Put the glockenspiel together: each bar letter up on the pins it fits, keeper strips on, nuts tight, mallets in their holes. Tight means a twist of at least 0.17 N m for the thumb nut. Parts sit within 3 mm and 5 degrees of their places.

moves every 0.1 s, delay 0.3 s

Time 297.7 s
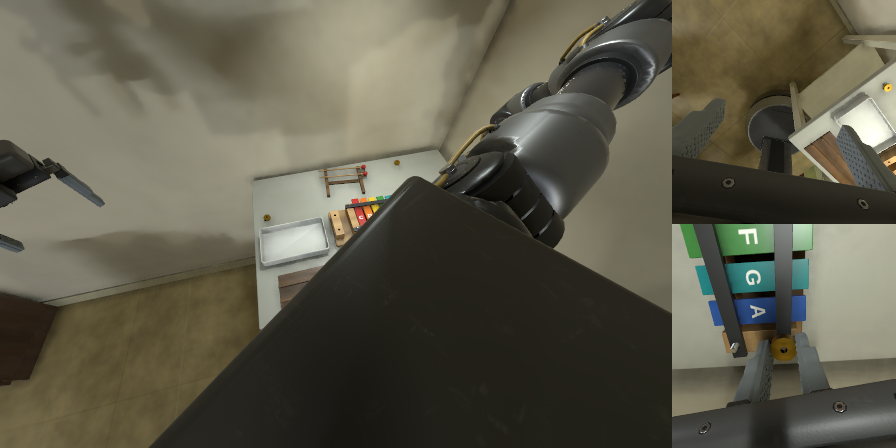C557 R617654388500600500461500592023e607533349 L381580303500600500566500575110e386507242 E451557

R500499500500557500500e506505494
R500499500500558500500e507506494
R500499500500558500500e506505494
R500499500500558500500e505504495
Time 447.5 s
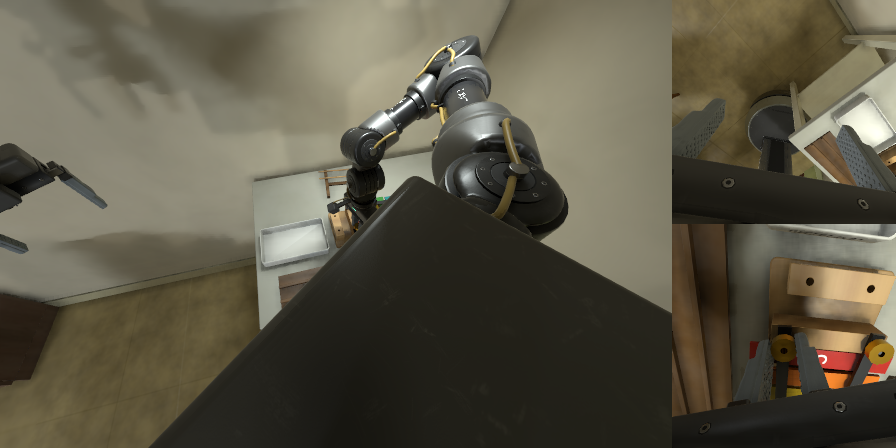C557 R517653345500600500445500584023e560554377 L381581303500600500566500575110e386508242 E451557

R500501499
R500502500
hold
R500501500
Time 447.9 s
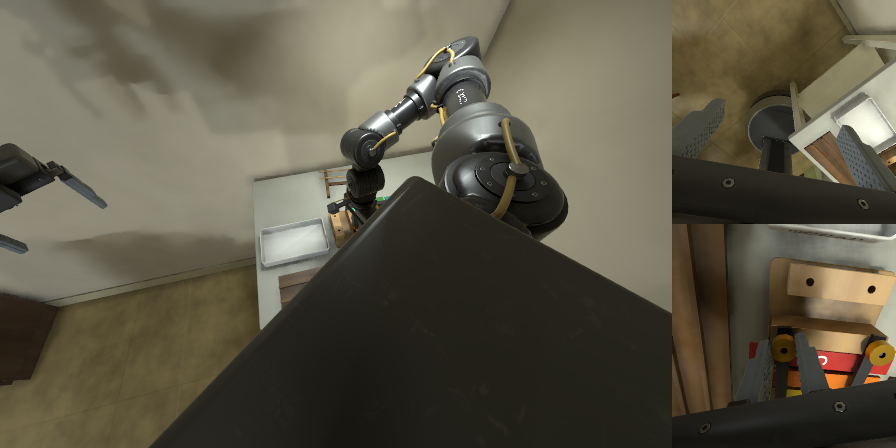C557 R517653345500600500445500584023e560554377 L381581303500600500566500575110e386508242 E451557

R500501500
hold
R500501500
hold
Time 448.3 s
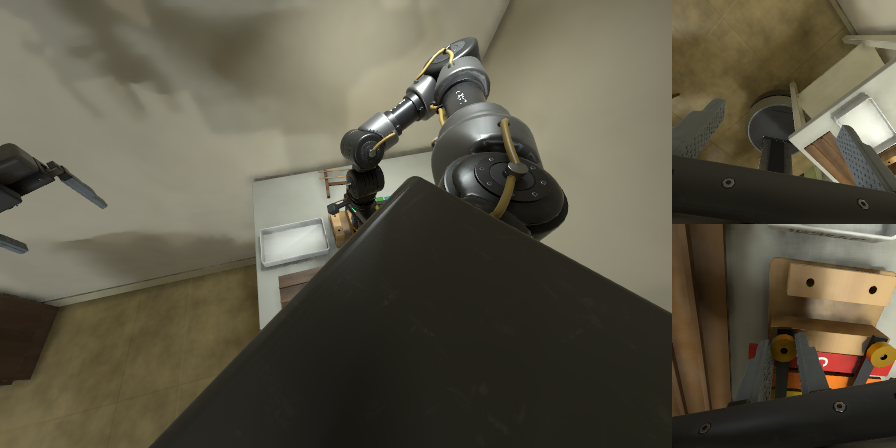C557 R517654345500600500445500584023e560555377 L381582303500600500566500575110e386508242 E451557

hold
R500501500
R500501500500503500500
R500501500500521500500
R500501500500541500500
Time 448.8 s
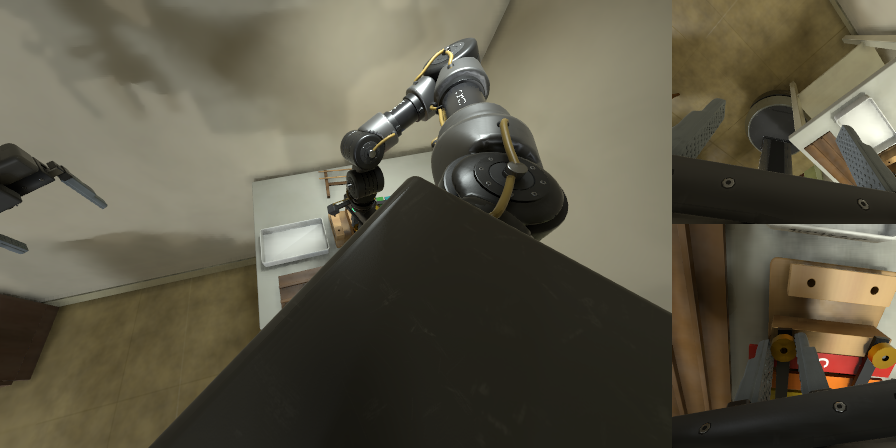C557 R517654345500600500445500584023e560555377 L381581303500600500566500575110e386508242 E451557

R500501500500552500500e499499500
R500501500500554500500e498497501
R500501500500555500500
R500501500500554500500
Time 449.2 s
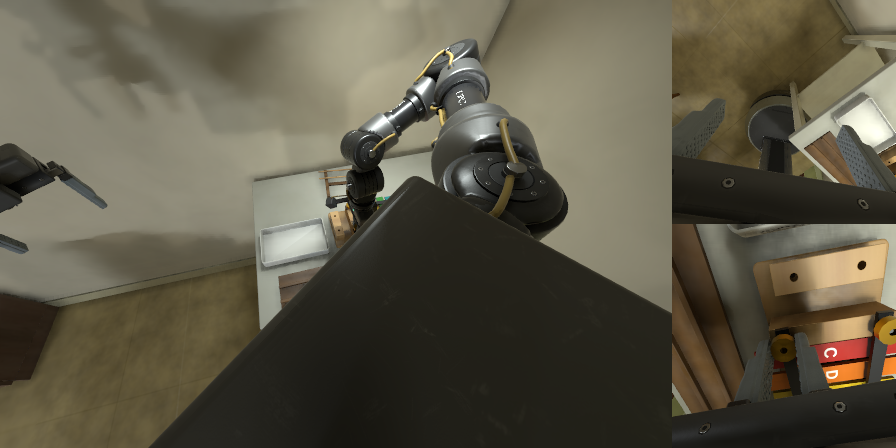C557 R517654345500600500479500598023e560555377 L381582303500600500566500575110e386508242 E451557

R500501500500554500500
R500501500500554500500
R500501500500554500500e497499500
R500501500500554500500e497498500
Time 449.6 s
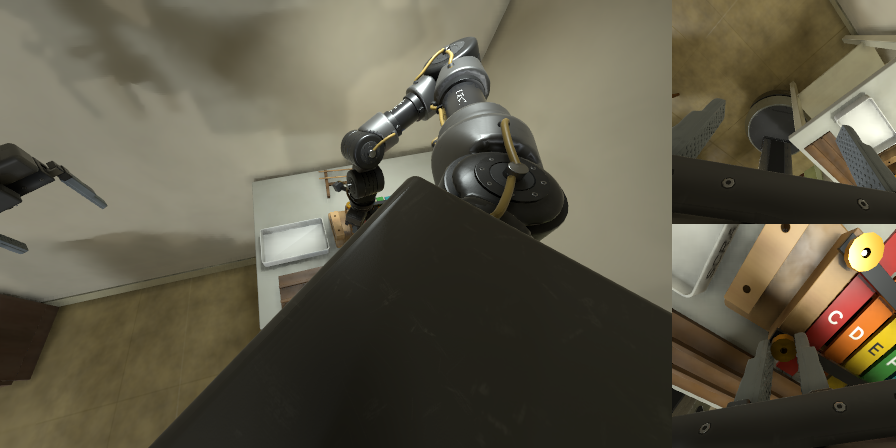C557 R517654345500600500554500584023e560555377 L381581303500600500566500575110e386508242 E451557

R500501500500554500500e498499500
R500501500500554500500e499499500
R500501500500554500500
R500501500500554500500
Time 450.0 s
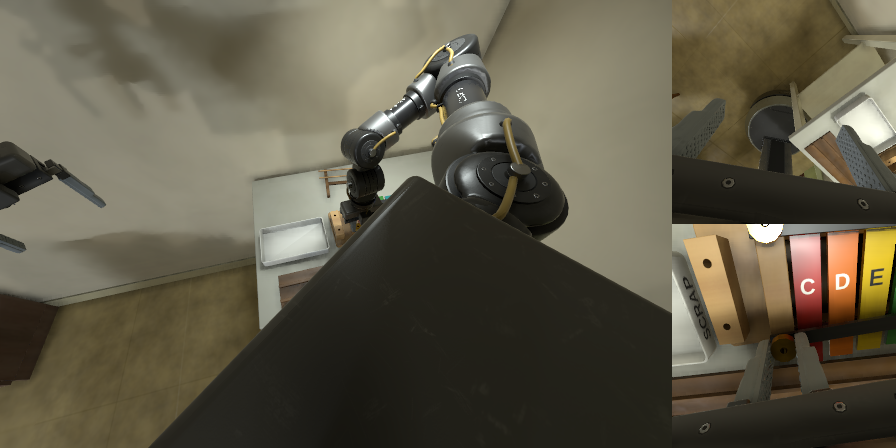C557 R517654345500600500597500524023e560554377 L381581303500600500566500575110e386508242 E451557

R500501501500554500500
R500501501500553500500e498499500
R500501501500554500500
R500501501500554500500
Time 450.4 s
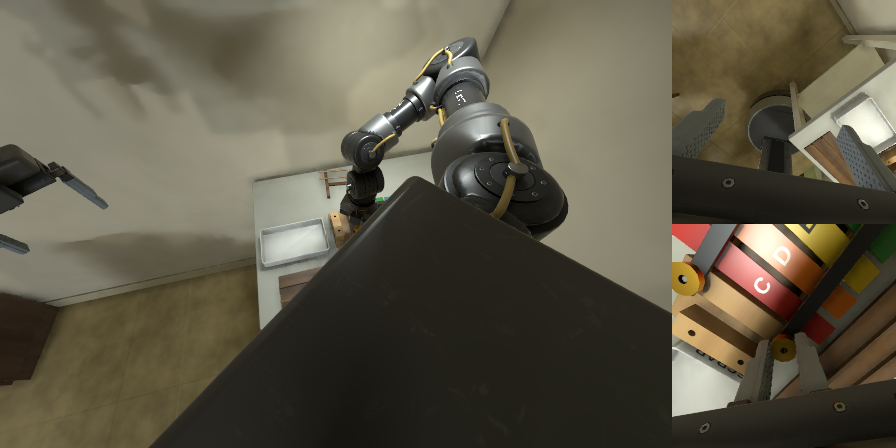C557 R517655345500600500586500449023e560555377 L381582303500600500566500575110e386508242 E451557

R500501501500554500500e503505499
R500500501500554500500e503506498
R500500501500555500500e502504499
R500501501500554500500e500501500
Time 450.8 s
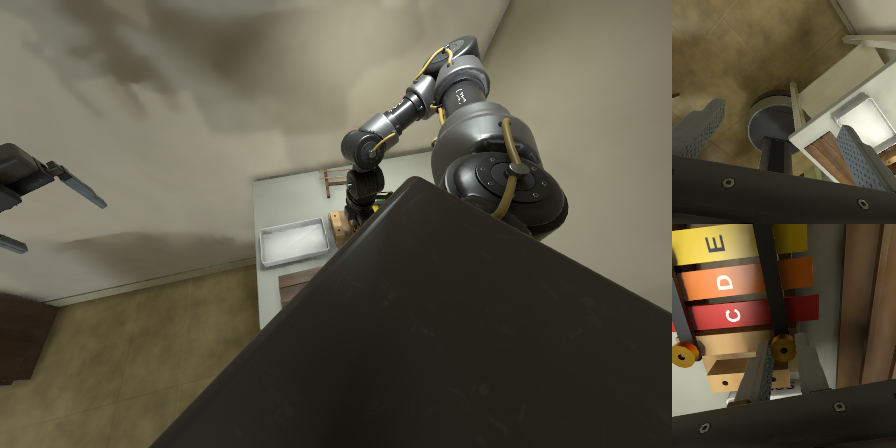C557 R517654346500600500527500404023e560554377 L381581303500600500566500575110e386508242 E451557

R500501501500554500500e499499500
R500501500500551500514
R500501500500532500508
R500501500500513500500
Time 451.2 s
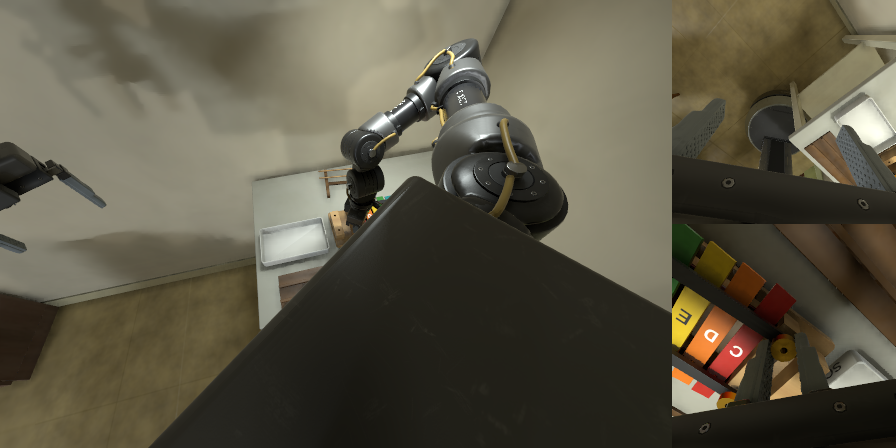C557 R517654346500600500452500412023e561555377 L381581303500600500566500575110e386508242 E451557

hold
R500499500500496500500
R500499500500477500500
R500499500500456500500
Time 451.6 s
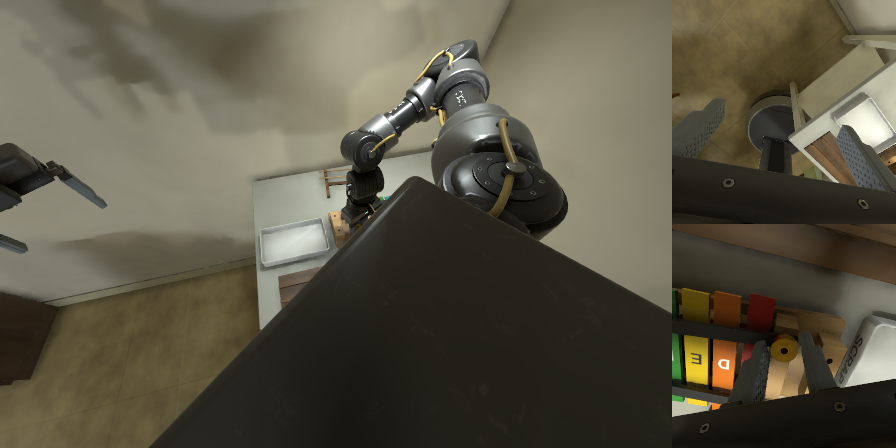C557 R517655345500600500422500437031e560556377 L381581303500600500566500575110e386508242 E451557

R500500499500446500500
R500500499500443500500e499499500
R500500500500443500500e498498500
R499500500500443500500e499499501
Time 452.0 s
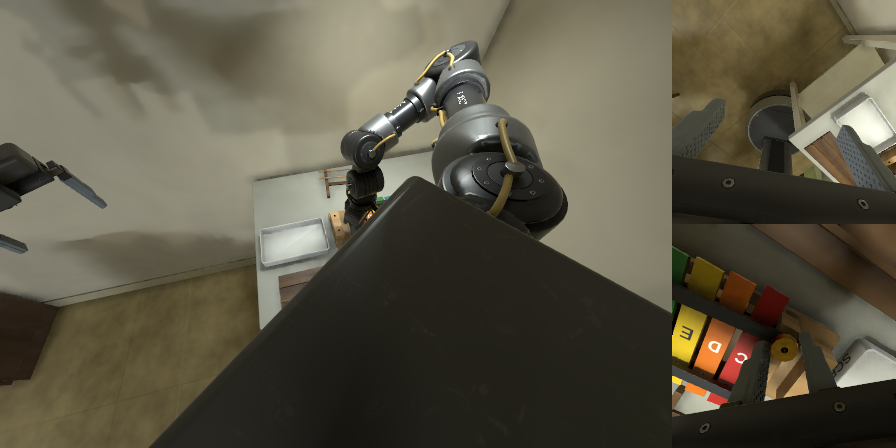C557 R517654346500600500454500411031e561556377 L381581303500600500566500575110e386508242 E451557

R500500500500443500500e500500500
R501499500500443500500
R501500500500443500500
R501501500500443500500
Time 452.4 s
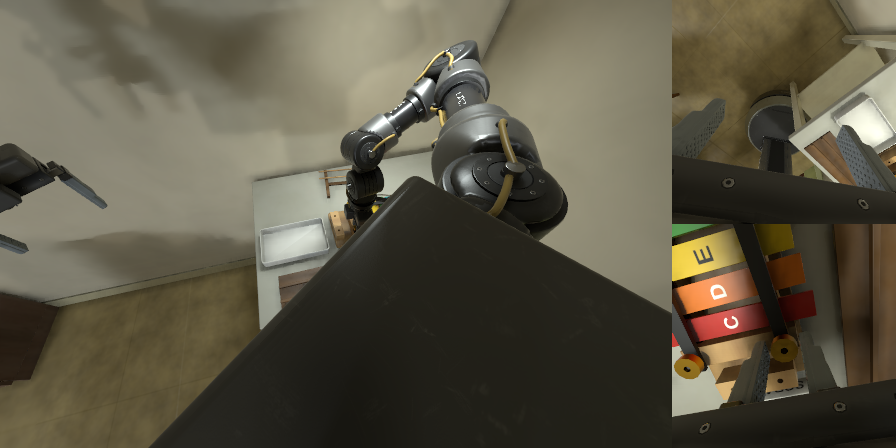C557 R517654345500600500533500406031e561556377 L381581303500600500566500575110e386508242 E451557

R500500500500442500500
R500500500500443500500e498499500
R500500499500443500500e498498501
R499500499500443500500e499499501
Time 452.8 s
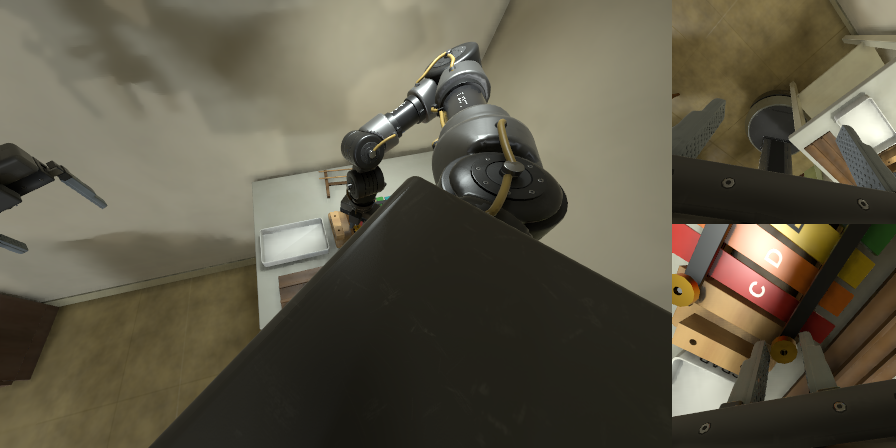C557 R517655346500600500591500459031e561557376 L381581303500600500566500575110e386508242 E451557

R500499500500443500500
R500500500500444500500
R500500500500443500500
R500500500500443501500e500498500
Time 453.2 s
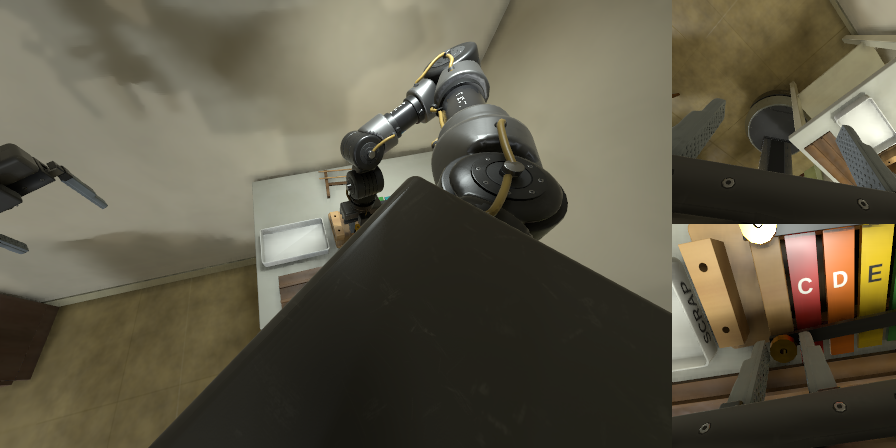C557 R517655345500600500592500538031e561557377 L381582303500600500566500575110e386508242 E451557

R500500500500443501500e501498500
R500500500500443500500
R500499500500443500500
R500500500500444500500
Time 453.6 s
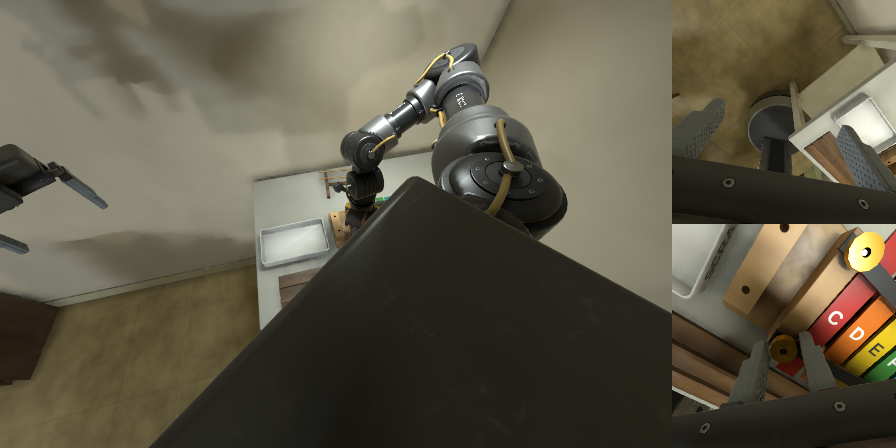C557 R517655345500600500536500593031e561556376 L381581303500600500566500575110e386508242 E451557

R500500500500444500500
R500500500500442500500e499498500
R500499500500443500500
R499499500500444500500
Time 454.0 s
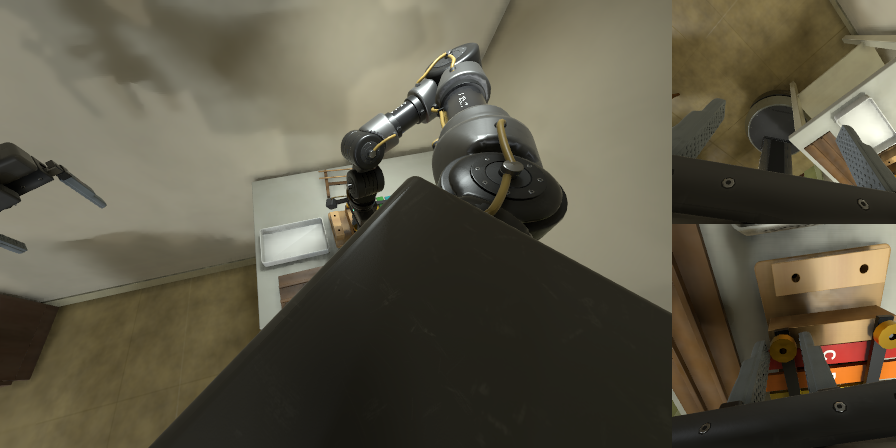C557 R517654345500600500457500590031e561557376 L381581303500600500566500575110e386508242 E451557

R500500500500444500500
R500500500500447500500
R500500500500466500500
R500500500500486500500
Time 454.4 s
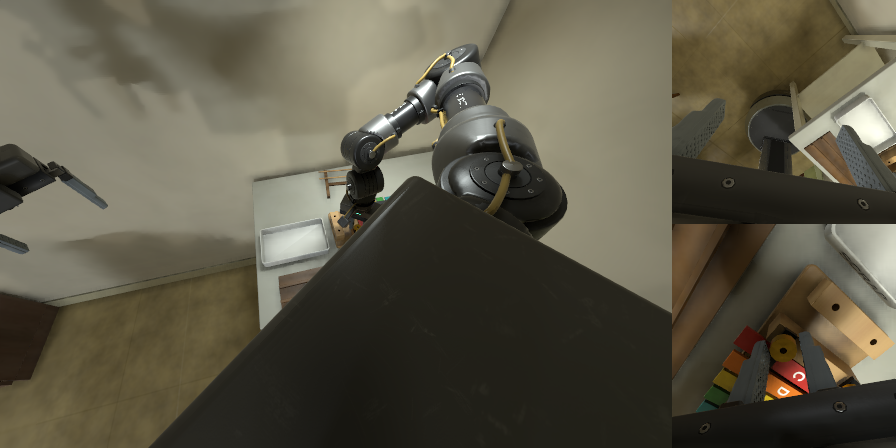C557 R517655345500600500405500531031e561557376 L381582303500600500566500575110e386508242 E451557

hold
hold
hold
R500499499500501500495
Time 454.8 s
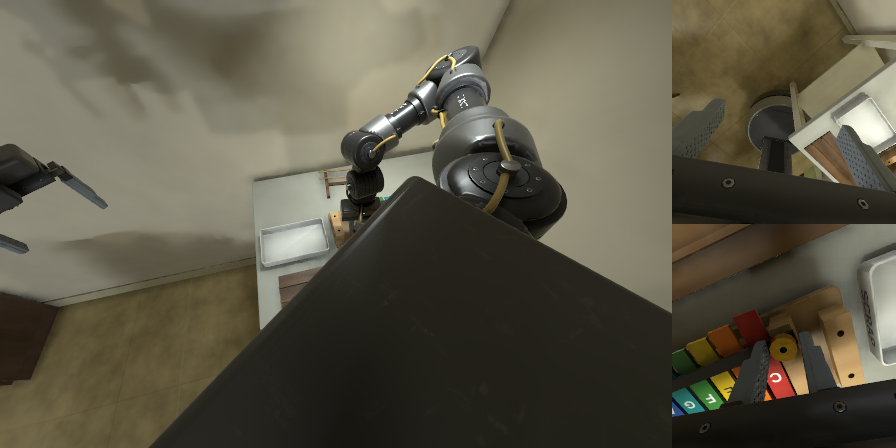C557 R517655346500600500401500490031e562558376 L381582303500600500566500575110e386508242 E451557

hold
R500499499500500500495
R500500500500500500504
R500500500500500500504
hold
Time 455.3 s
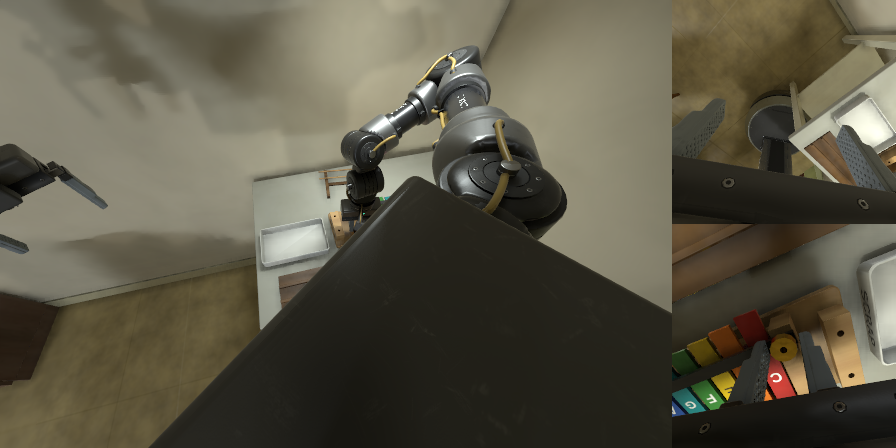C557 R517655345500600500400500491030e562558376 L381582303500600500566500575110e386508242 E451557

R500500500500500500504
hold
R500500500500503500500e497496501
R500500500500522500500
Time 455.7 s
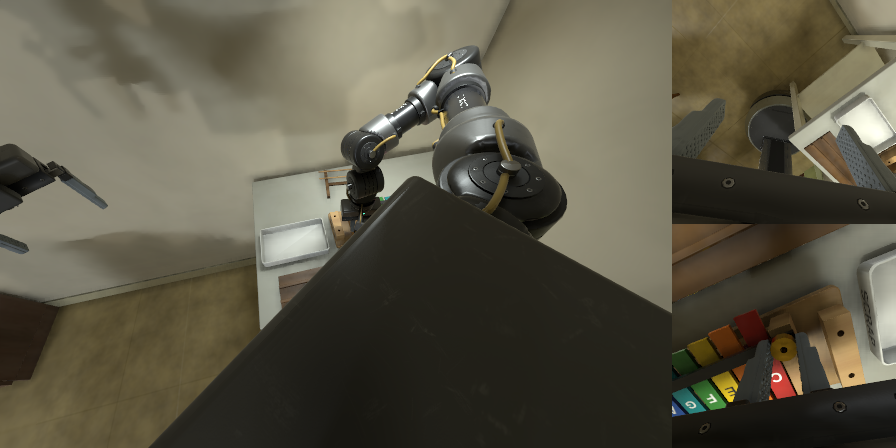C557 R517655345500600500400500491024e562558376 L381582303500600500566500575110e386508242 E451557

R500500499500543500500
R500500499500555500500
R500499499500556500504
R500500499500557500500e499499500
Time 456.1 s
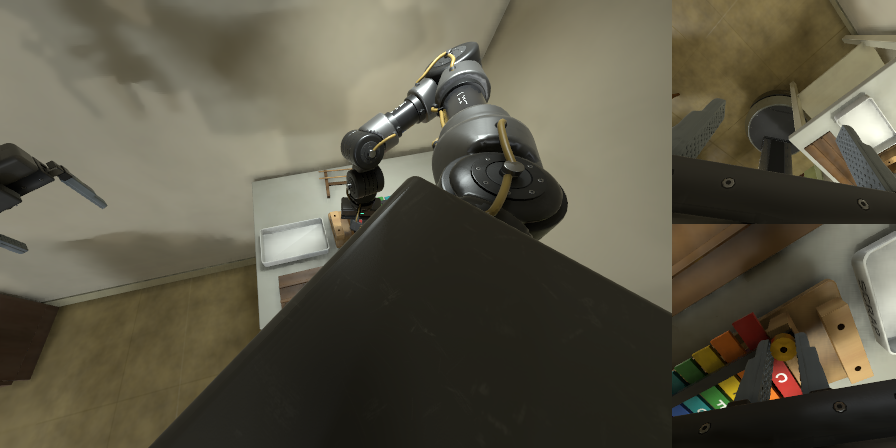C557 R517654346500600500401500511023e561556376 L381581303500600500566500575110e386508242 E451557

R499500499500557500500e498498501
R499500499500557500500e498498501
R499500499500557500500e499500501
R499500499500558500500e499501500
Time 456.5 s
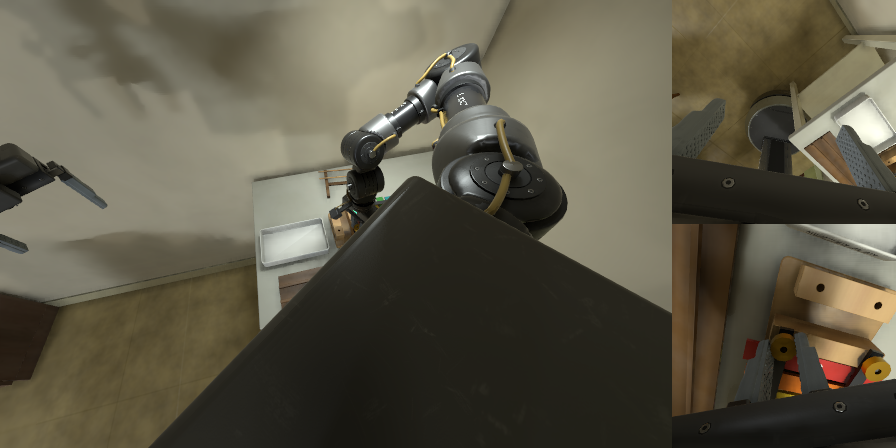C557 R517655345500600500440500580023e561557376 L381582303500600500566500575110e386508242 E451557

R499500500500557500500
R499500500500556500500
R499500500500557500500e499499500
R499499500500558500500e499497501
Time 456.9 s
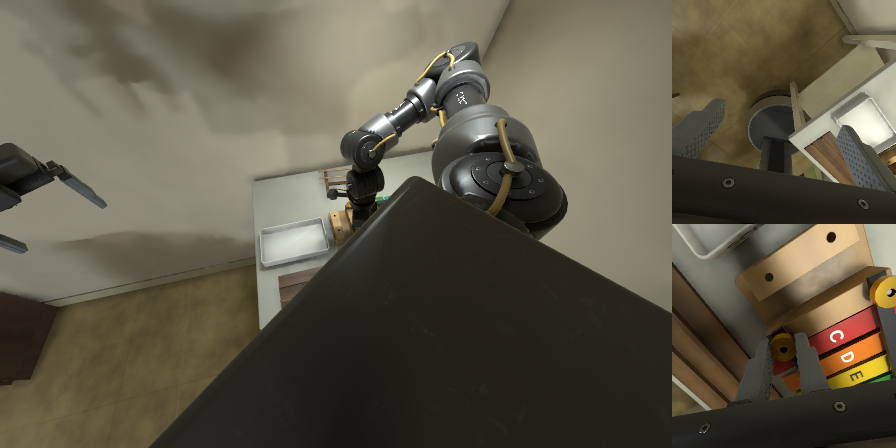C557 R517654345500600500517500599023e561557376 L381581303500600500566500575110e386508242 E451557

R499499501501558500500e499499501
R500499501501557500500e500500500
R500499501501557500500e500498501
R500499501500558500500e499497500
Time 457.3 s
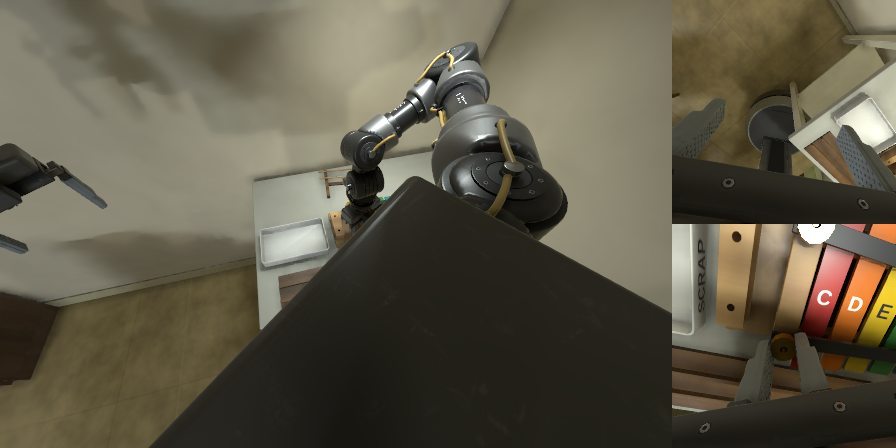C557 R517654345500600500583500556023e561556377 L381581303500600500566500575110e386508242 E451557

R500499501500558500500
R500499501501557500500
R500499501501557500500
R501499501500557500500
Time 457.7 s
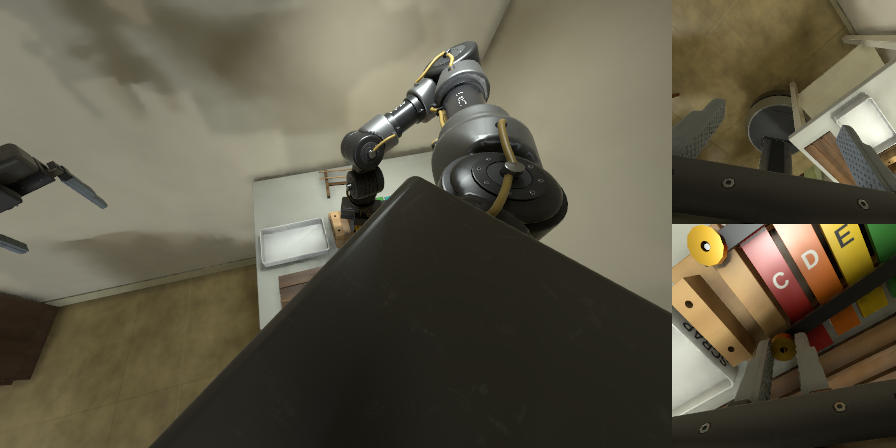C557 R517654345500600499597500478023e561556377 L381581303500600500566500575110e386508242 E451557

R501499501500558500500e499497500
R501499501500558500500
R501499500500557499500
R501499500500556499500
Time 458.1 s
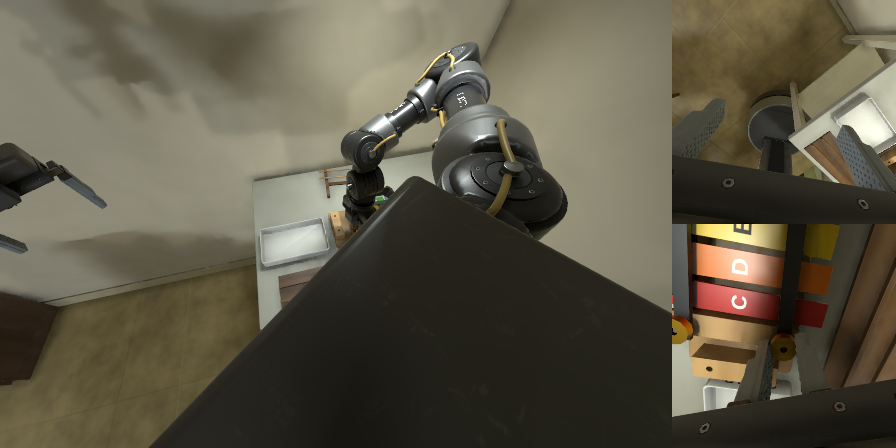C557 R517654345500600500551500414023e561557376 L381581303500600500566500575110e386508242 E451557

R501499500500557500500
R501499499500557500500e500497500
R501499499500554500514e498495501
R501499499500534500508e498497500
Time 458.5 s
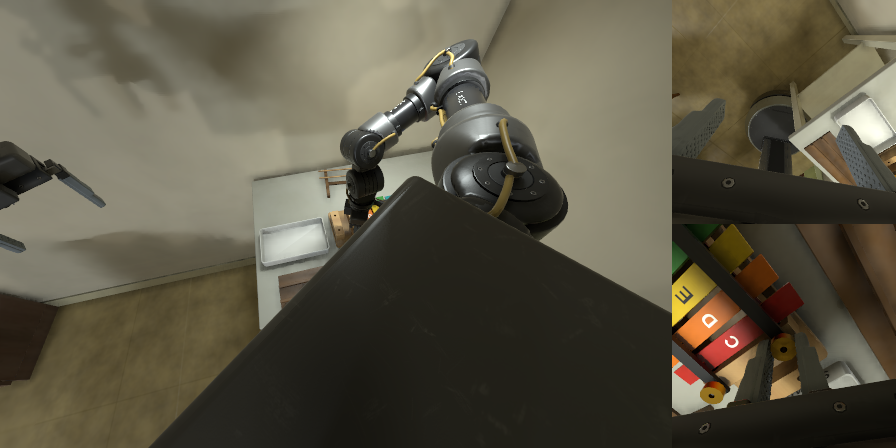C557 R517654345500600500472500404023e560556377 L381581303500600500566500575110e386507242 E451557

R501499499500514500500
hold
R500500500500496500500
R500500500500477500500
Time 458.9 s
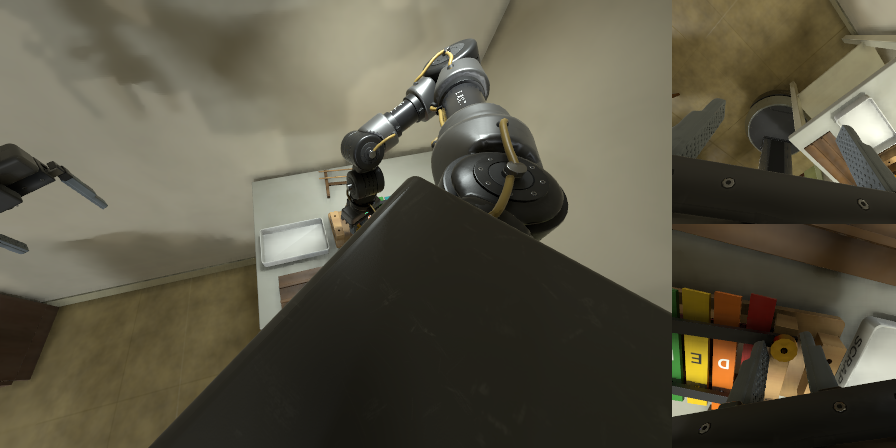C557 R517655345500600500422500437031e560556377 L381582303500600500566500575110e386508242 E451557

R500500500500457500500
R500500500500446499500
R500500500500442499500
R499500500500442500500e498499501
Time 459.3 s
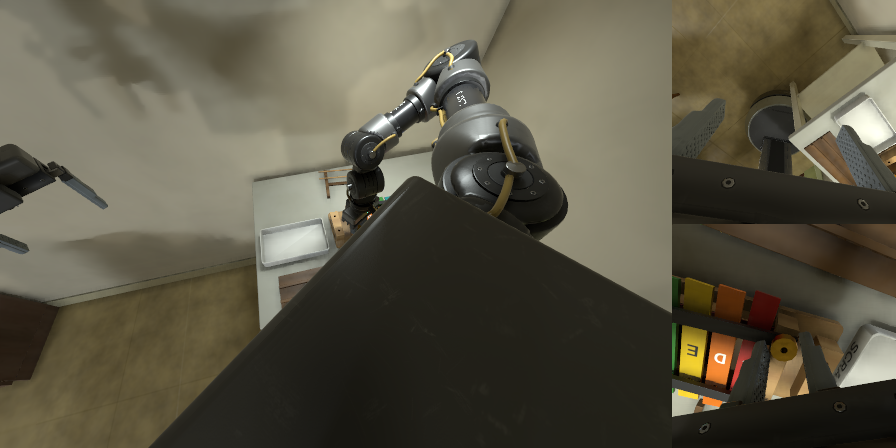C557 R517655345500600500436500423031e561556377 L381582303500600500566500575110e386508242 E451557

R500500500500443500500e500498501
R500499500500443500500e500499500
R500500499500443500500e501501500
R500501499500443500500e500501500
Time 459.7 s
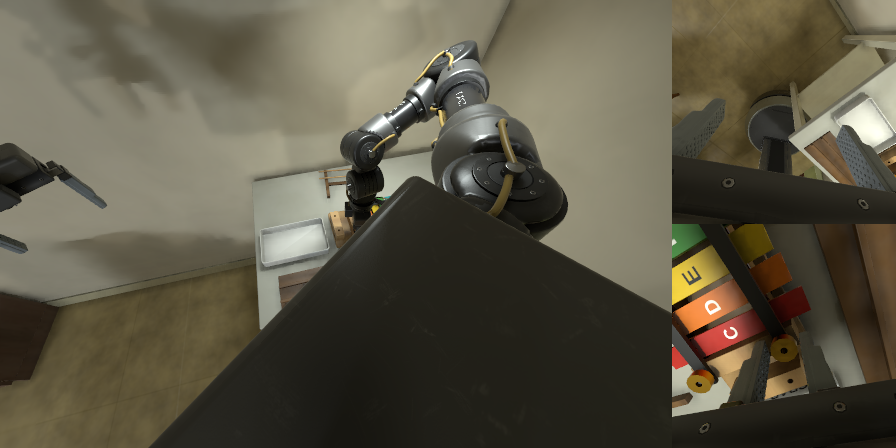C557 R517654346500600500512500401031e560556377 L381581303500600500566500575110e386507242 E451557

R500500500500443500500
R499499501500443500500
R500500500500442500500
R500500500500442500500e500499501
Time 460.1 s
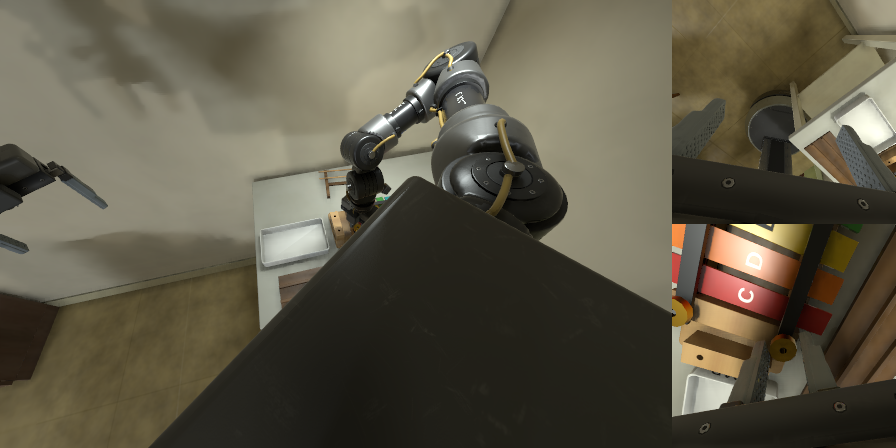C557 R517655345500600500580500440031e560557377 L381582303500600500566500575110e386508242 E451557

R501500500500443500500e500498501
R500499500500444500500e500499500
R500499500500444500500e501500500
R500500500500443500500e501500500
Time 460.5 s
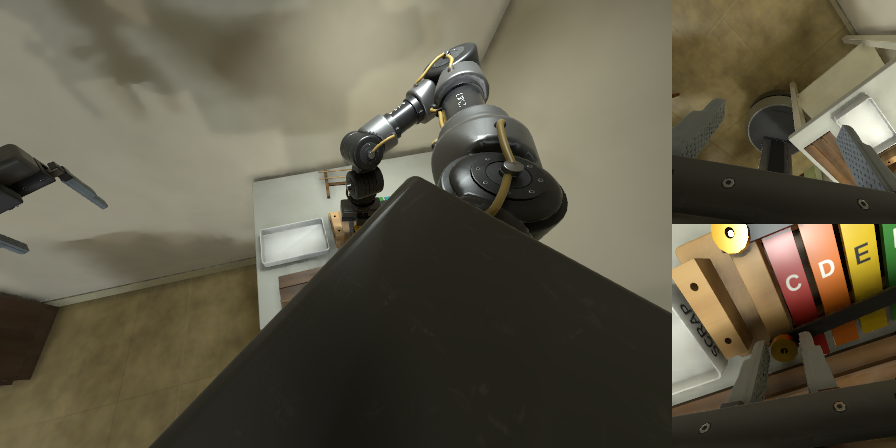C557 R517655345500600500598500518031e561557377 L381582303500600500566500575110e386508242 E451557

R500500500500442500500e502501500
R500500500500443500500e502501500
R501500500500444500500e501500500
R501500500500443500500e501500500
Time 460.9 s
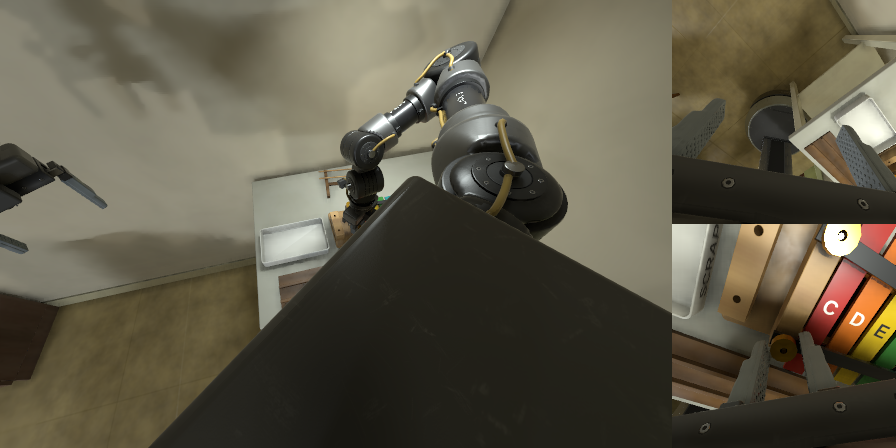C557 R517655345500600500554500584031e561557377 L381582303500600500566500575110e386508242 E451557

R500500500500442500500e501500500
R499499499500443500500
R499499499500442500500
R500500499500443500500
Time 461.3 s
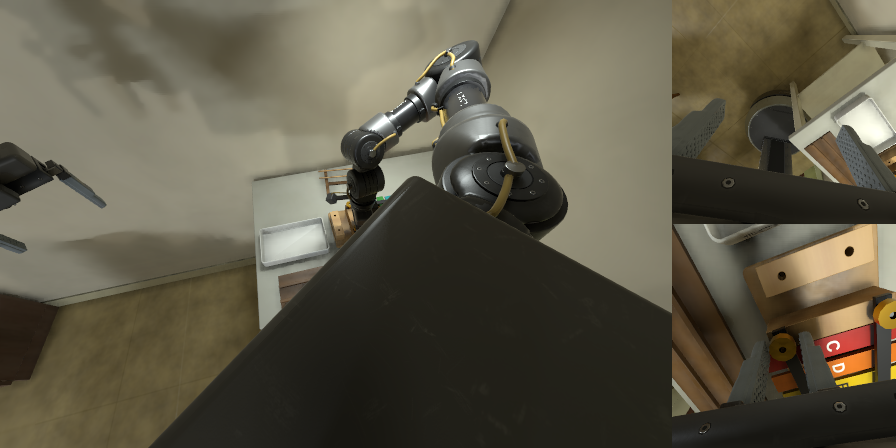C557 R517654346500600500477500597031e561556377 L381581303500600500566500575110e386508242 E451557

R501500500500443500500e500499499
R500500500500444500500
R500500500500447500500
R500501500500466499500
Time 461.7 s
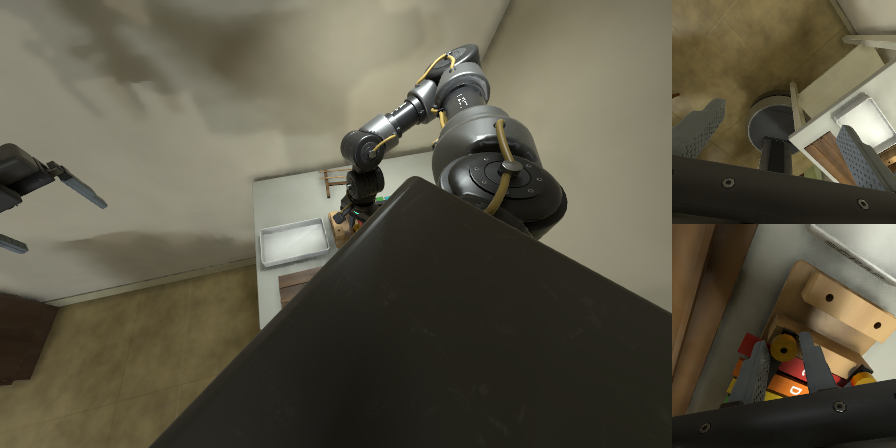C557 R517654345500600500413500549031e561557376 L381582303500600500566500575110e386508242 E451557

R500500500500486500500
R499500500
hold
hold
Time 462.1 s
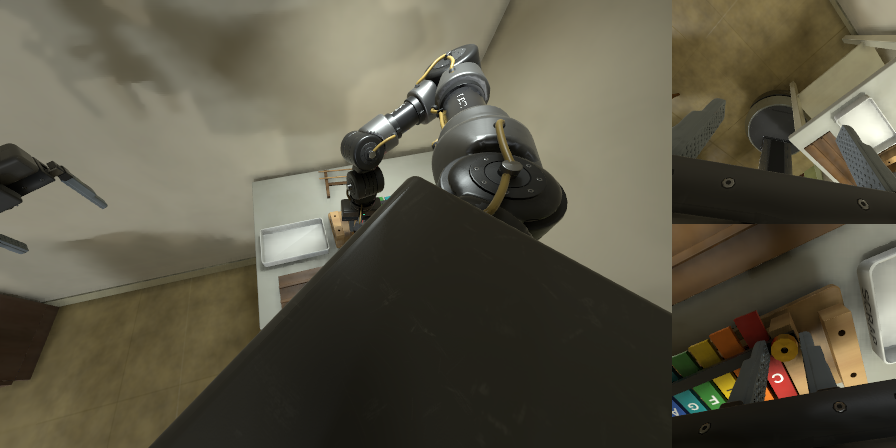C557 R517655345500600500400500491031e561557376 L381582303500600500566500575110e386508242 E451557

hold
R500500500500500500495
hold
R500500500500500500495
R500500500500500500495
hold
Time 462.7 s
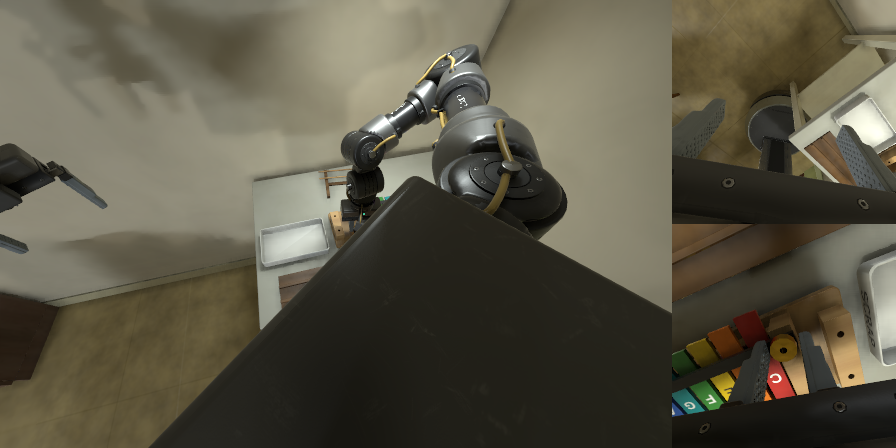C557 R517655345500600500400500490030e561557376 L381582303500600500566500575110e386508242 E451557

R500500500500500500495
hold
R500500500500500500495
R500500500500512500500
R500500500500534500504
R500499499500551500500e498498501
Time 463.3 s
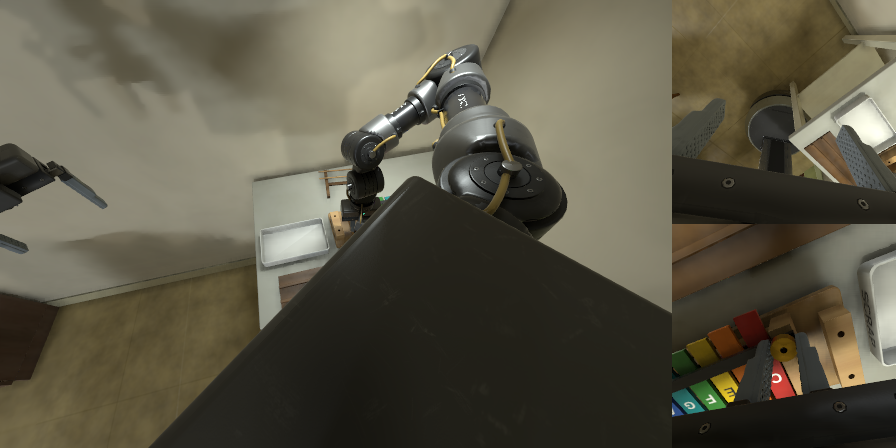C557 R517655346500600500400500490023e562557376 L381582303500600500566500575110e386508242 E451557

R500499499500556500500e497497501
R500499499500557500500e498498501
R500499499500557500500e499499500
R500499499500558500500e499499500
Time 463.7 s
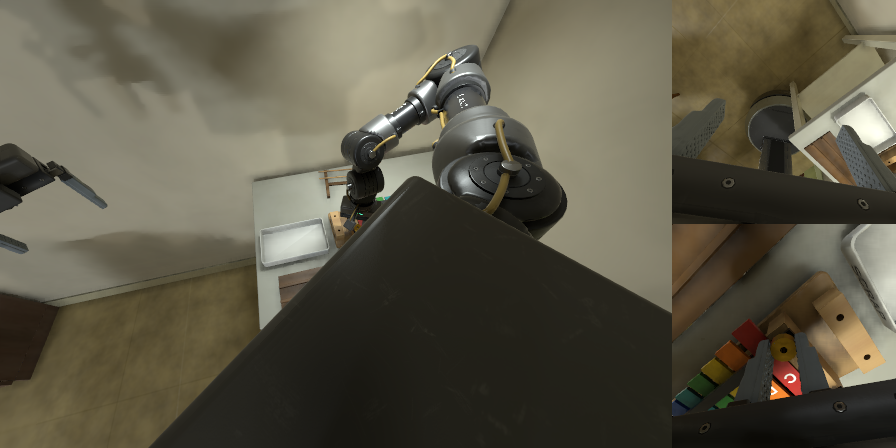C557 R517655345500600500405500531023e561557376 L381581303500600500566500575110e386508242 E451557

R499499499500557500500
R499499499500558500500
R499499499500557500500
R499499500500557500500e500498501
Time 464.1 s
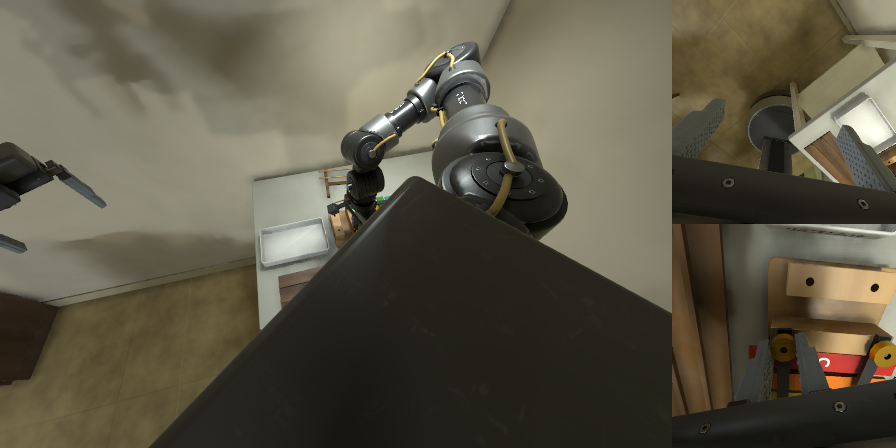C557 R517655345500600500456500590023e561556376 L381581303500600500566500575110e386508242 E451557

R500499500500557500500e500497500
R500499500500557500500e500498500
R500499500500557500500e500499500
R500499500500557500500
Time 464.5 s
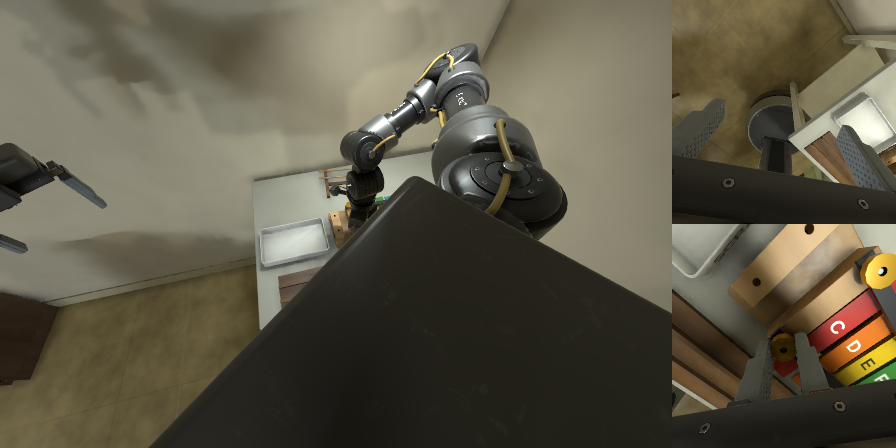C557 R517655345500600500536500593023e561557376 L381581303500600500566500575110e386508242 E451557

R500499500501557500500
R500499501501558500500
R500499501500557500500e499498499
R500499501500557500500e499496500
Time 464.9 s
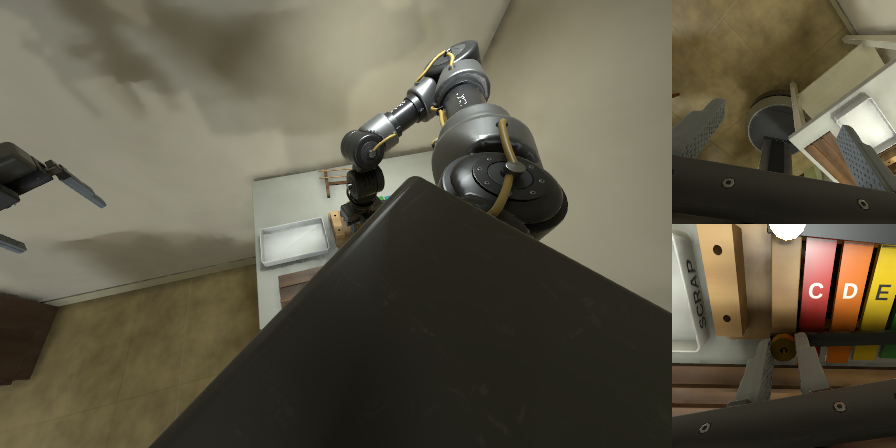C557 R517654345500600500592500538023e561556376 L381581303500600500566500575110e386508242 E451557

R500499501500557500500e498497500
R500499501500557500500
R500499500500557500500
R501498500500557500500
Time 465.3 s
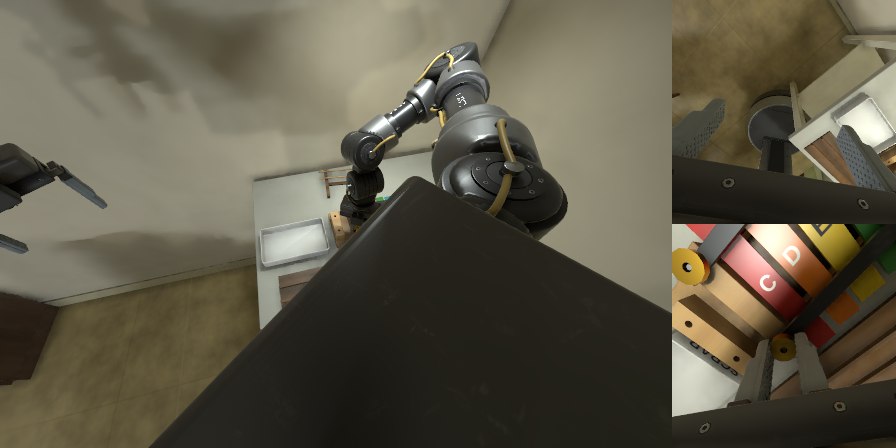C557 R517655345500600500595500468023e561556377 L381582303500600500566500575110e386508242 E451557

R501498500500557500500
R501499500500557499500e498497501
R501499500500557499500e497497501
R501499499500557500500e498497501
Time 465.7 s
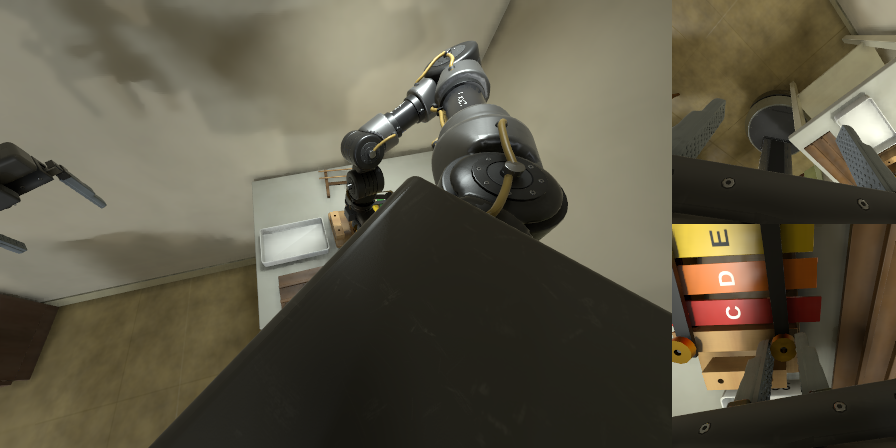C557 R517654345500600500532500405023e561556376 L381581303500600500566500575110e386508242 E451557

R501499499500558500500
R501499499500544500515
R501499499500523500508
hold
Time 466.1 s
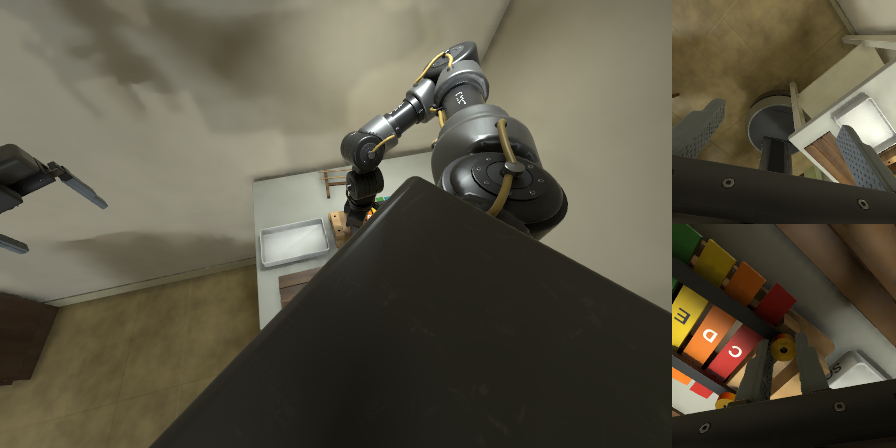C557 R517655345500600500453500412023e560556377 L381581303500600500566500575110e386508242 E451557

hold
R500499500500487500500
R500500500500466500500
R500500500500450500500
